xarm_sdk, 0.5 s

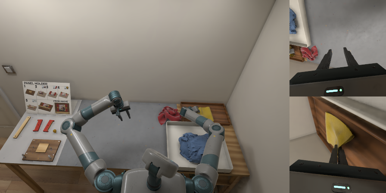R 875 -413 38, 54 -62 -56, -1 67 -74, 5. L 584 211 259, 17 -17 -97, -25 94 -21, 50. Base. Camera -287 39 1349, 71 3 -70, 5 -100 2
right.set_servo_cartesian([875.3, -413.3, 37.7, -127.2, 21.1, -154.0])
right.set_gripper_position(30)
left.set_servo_cartesian([583.6, 211.2, 258.6, -167.7, 6.5, -163.7])
left.set_gripper_position(331)
base.move(0.0, 0.0, 0.0)

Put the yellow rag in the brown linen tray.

right.set_servo_cartesian([872.7, -412.5, 31.1, -129.1, 22.3, -154.4])
right.set_gripper_position(19)
left.set_servo_cartesian([583.8, 211.3, 258.5, -167.7, 6.5, -163.7])
base.move(-0.1, 0.1, 0.0)
